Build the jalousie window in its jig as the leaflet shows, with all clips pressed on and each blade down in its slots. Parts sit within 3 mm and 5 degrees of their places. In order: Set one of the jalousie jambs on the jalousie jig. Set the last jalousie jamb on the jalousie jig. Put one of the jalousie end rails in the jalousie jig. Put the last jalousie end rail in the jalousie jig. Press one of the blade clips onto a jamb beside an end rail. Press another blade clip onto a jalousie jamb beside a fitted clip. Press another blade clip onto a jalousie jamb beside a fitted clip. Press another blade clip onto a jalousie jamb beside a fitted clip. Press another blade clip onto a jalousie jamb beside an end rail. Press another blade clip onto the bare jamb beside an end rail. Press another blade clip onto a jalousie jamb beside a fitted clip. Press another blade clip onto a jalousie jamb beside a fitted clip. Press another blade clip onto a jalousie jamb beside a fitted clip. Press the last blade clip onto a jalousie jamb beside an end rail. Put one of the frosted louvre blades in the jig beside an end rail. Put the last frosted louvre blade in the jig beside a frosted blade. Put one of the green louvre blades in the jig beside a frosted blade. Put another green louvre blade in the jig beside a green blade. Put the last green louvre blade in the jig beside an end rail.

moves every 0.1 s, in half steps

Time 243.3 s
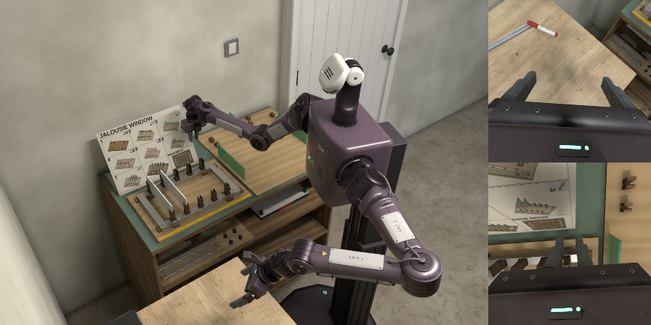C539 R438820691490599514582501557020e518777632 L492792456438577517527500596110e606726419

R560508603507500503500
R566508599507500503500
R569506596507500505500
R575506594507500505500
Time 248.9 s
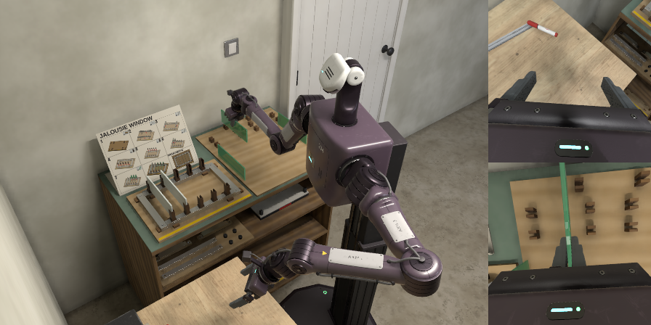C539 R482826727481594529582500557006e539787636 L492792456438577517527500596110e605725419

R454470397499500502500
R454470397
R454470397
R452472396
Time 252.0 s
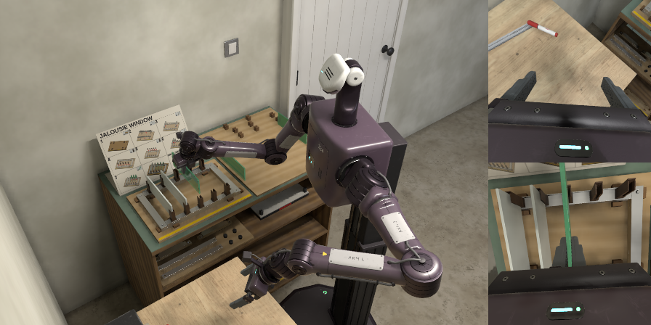C539 R433817626479594528582501557006e530789623 L492792456438577517527500596110e606726419

R504520502
R504528502498500499500
R502522501
R504516502
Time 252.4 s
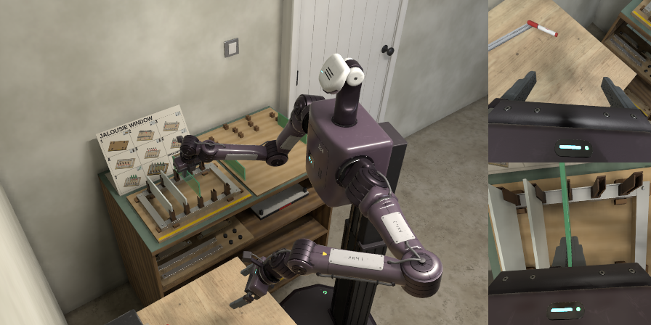C539 R433822626480594527582501557006e531790622 L492792456438577517527500596110e606726419

R504512502
R502516501
R502522501
R503530499
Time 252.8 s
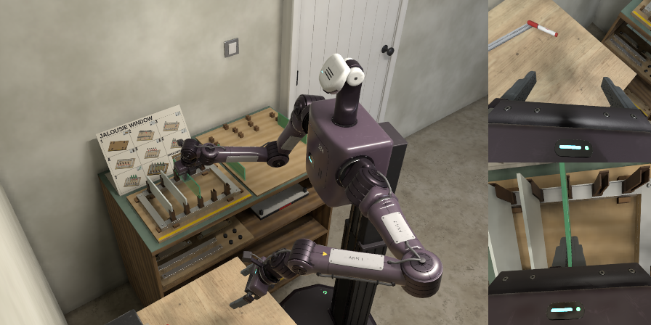C539 R433827627480594528582501557006e532790621 L492792456438577517527500596110e606726419

R503534499
R502532501
R502524501
R502514501
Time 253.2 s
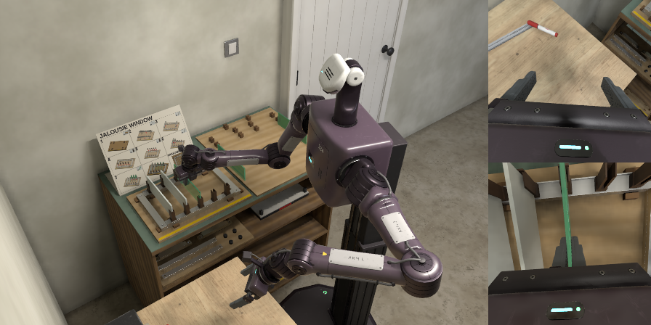C539 R433834626480594528582501557006e533791619 L492792456438577517527500596110e605726419

hold
hold
R502500501500500500514
hold
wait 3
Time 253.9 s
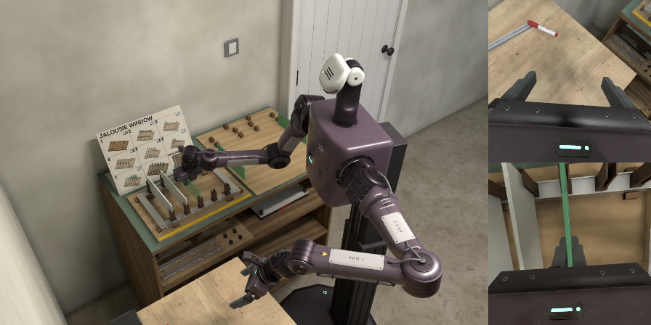C539 R433834626480594528582501557014e533791619 L492792456438577517527500596110e605726419

hold
hold
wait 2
R502478501
R502452501
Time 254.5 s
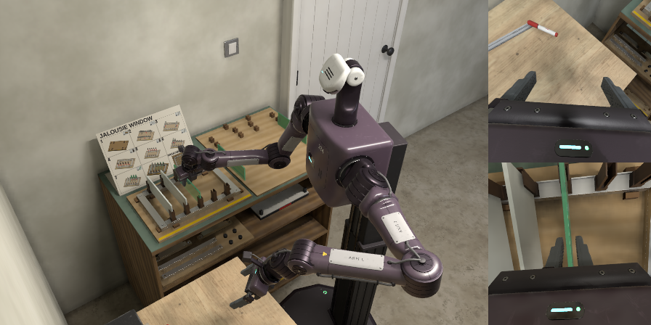C539 R433834626480594528582501557020e533791620 L492792456438577517527500596110e605726419

R503420503
R509404510
R536430538
R564470568e553516514
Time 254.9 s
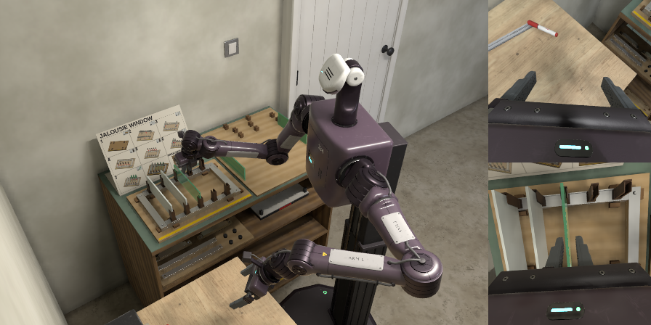C539 R436816630480594528582501557020e533790624 L492792456438577517527500596110e606726419

R580500586
R587518591
R586524592
R584524592
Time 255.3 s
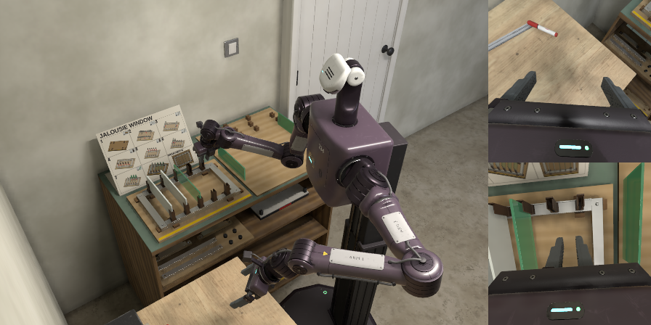C539 R452817646480594527582501557020e551795623 L492791456438576517527500596110e605726419

R583522589
R585524590
R580526586
R574528576
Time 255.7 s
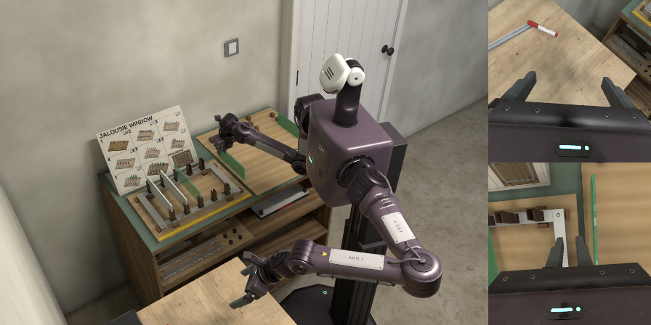C539 R473823668480594527582501557020e561797614 L492792456438577517527500596110e605726419

R551528553
R528526530
R513516515
hold
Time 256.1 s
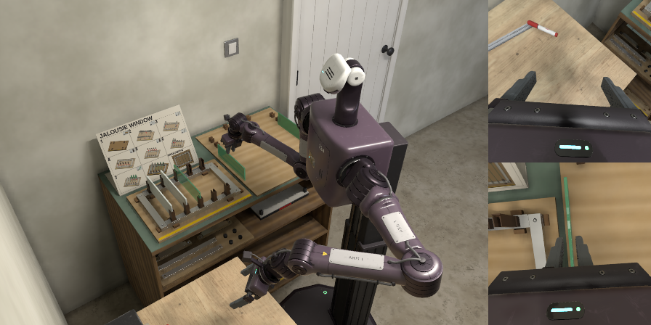C539 R480829676480594527582501557020e562798609 L492792456438577517527500596110e605725419

hold
hold
R502528501501500498500
R502556501
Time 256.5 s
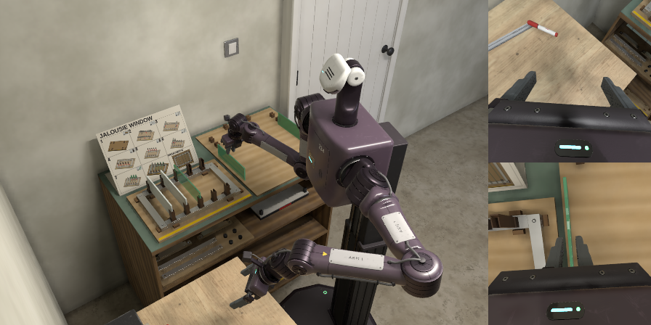C539 R480831676481594528582500557020e563798610 L492792456438577517527500596110e605725419

R499558502
R500544500502500501500
R503534499
R503526499
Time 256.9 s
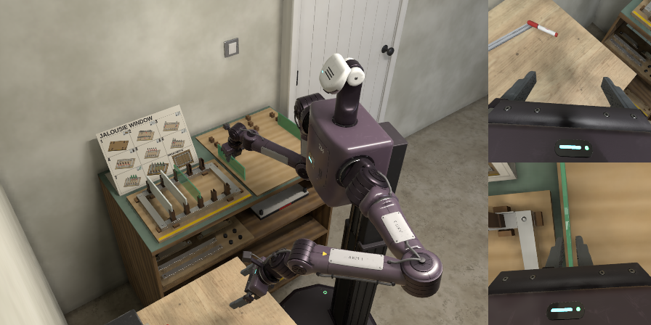C539 R480842676481594529582499557020e565798609 L492792456438577517527500596110e605725419

R502514501
R502504501
hold
R502500501500500500480
hold
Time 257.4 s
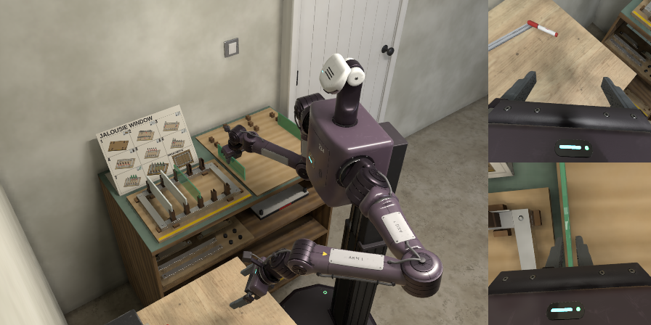C539 R480844676481594529582499557020e565798609 L492792456438577517527500596110e605725419

hold
hold
hold
hold
R502498501
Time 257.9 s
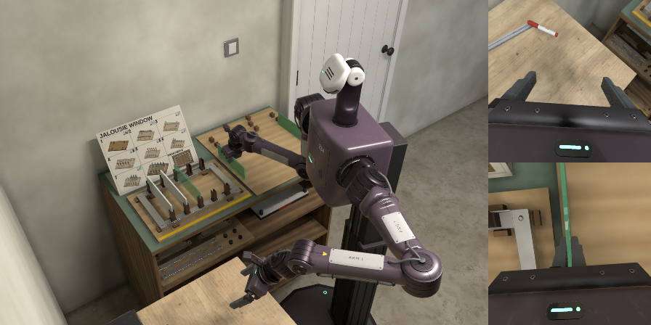C539 R480844676481594529582499557006e565798609 L492792456438577517527500596110e605725419

R502488501
R502474501
R501458503
R502450501
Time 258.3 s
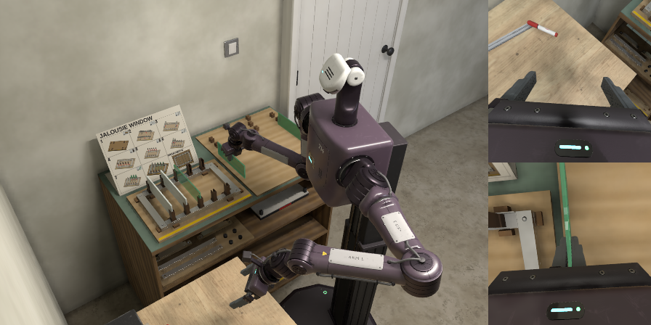C539 R480839676481594529582499557006e565798609 L492792456438577517527500596110e605725419

R502456501
R502470501
R502484501
hold
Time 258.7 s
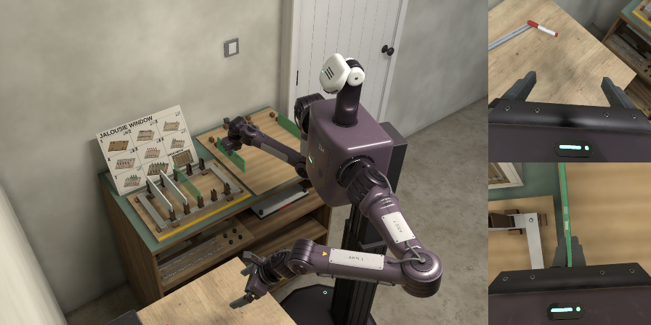C539 R480832676481594529582499557006e564798610 L492792456438577517527500596110e605725419

hold
R491490490
R479480473
R465466454
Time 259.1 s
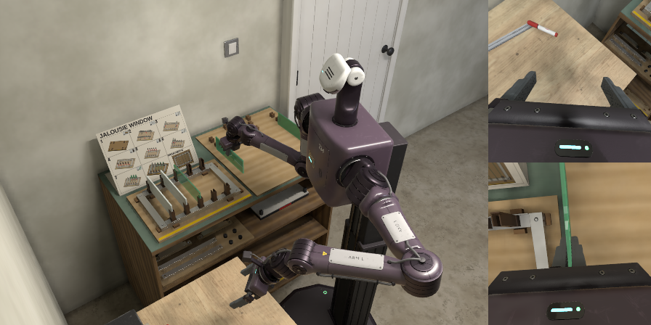C539 R478831673481594529582499557006e564798612 L492792456438577517527500596110e605725419

R452456440499500502500
R442450429
R438448422
R435458419497500501500
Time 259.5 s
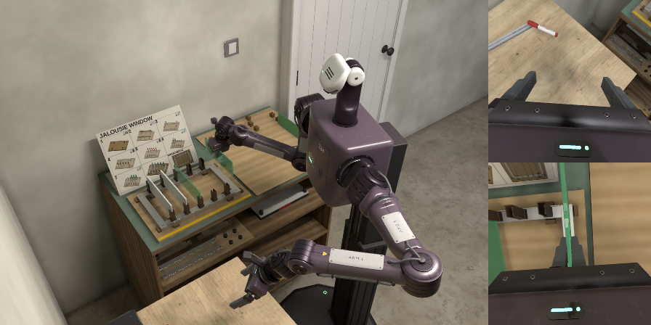C539 R465820658481594529582500557006e559796621 L492792456438577517527500596110e605725419

R434474416
R435484419
R442490429
R458494447
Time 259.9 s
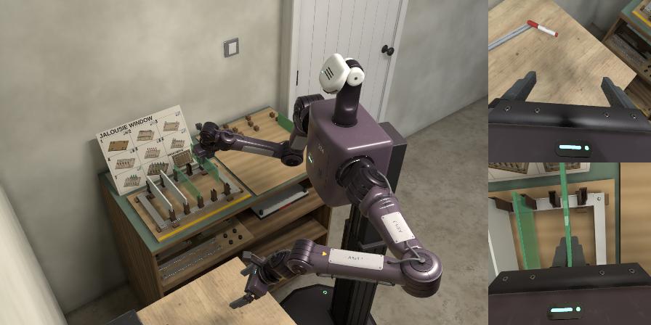C539 R451817641481594528583500556006e547793626 L492792456438577517527500596110e605726419

R476494465
R489496484
R499496497499500502500
hold
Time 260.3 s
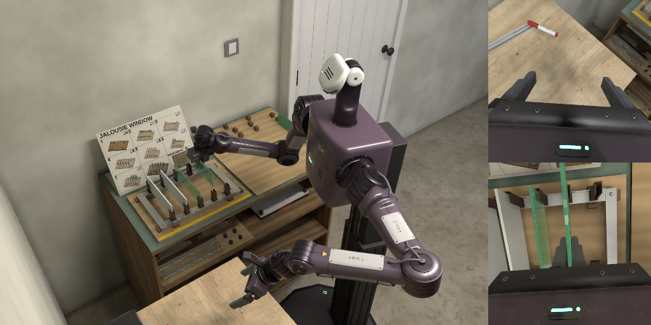C539 R447816636480594528583501556006e544793626 L492792456438577517527500596110e605726419

hold
R503514499499498502500
R503530499
R504528500
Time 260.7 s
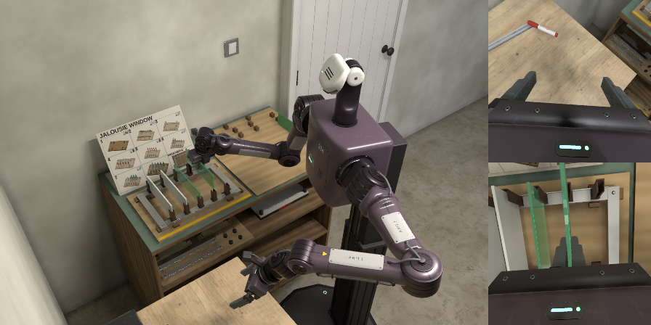C539 R447819636479594527582502557006e545793624 L492792456438577517527500596110e605726419

R504518502
R502514501
R502514501
R502520501
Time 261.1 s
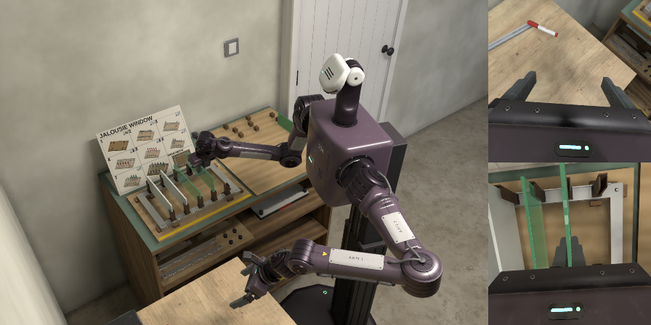C539 R447824636479594527582502557006e546794624 L492792456438577517527500596110e605726419

R502526501
R502530501
R503534499
R503530499
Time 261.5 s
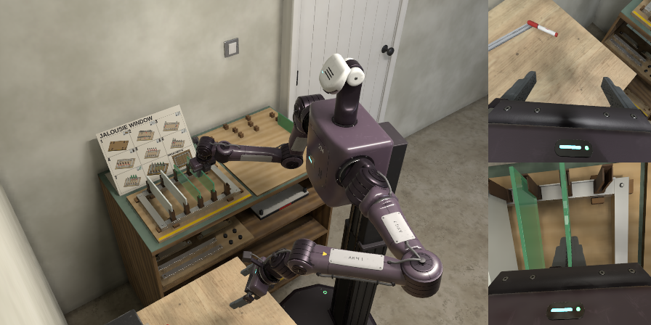C539 R447831636479594527582502557006e548794622 L492792456438577517527500596110e605726419

R503520499
R502508501
R502500501
hold
